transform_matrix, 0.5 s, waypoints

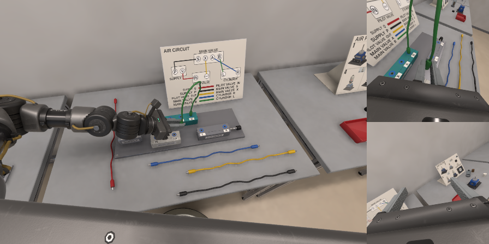R 422 -533 503, 93 -29 -21, -30 -95 -5, 110. L 486 50 133, 43 -75 -49, -87 -50 0, 14. Base. Head 5 54. Camera 123 6 656, 58 5 -81, 8 -100 0
right matrix: 0.184 -0.303 0.935 0.422 -0.115 -0.951 -0.286 -0.533 0.976 -0.055 -0.210 0.503; gripper: 0.110
left matrix: 0.243 -0.867 0.434 0.486 -0.428 -0.498 -0.754 0.050 0.870 -0.003 -0.493 0.133; gripper: 0.014
base: 0.000 0.000 0.000
head: 0.081 0.949

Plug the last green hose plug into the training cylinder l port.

right matrix: 0.184 -0.304 0.935 0.422 -0.115 -0.951 -0.286 -0.534 0.976 -0.055 -0.210 0.503
left matrix: 0.242 -0.865 0.440 0.476 -0.415 -0.502 -0.759 0.022 0.877 0.001 -0.481 0.113; gripper: 0.000
base: 0.000 0.000 0.001
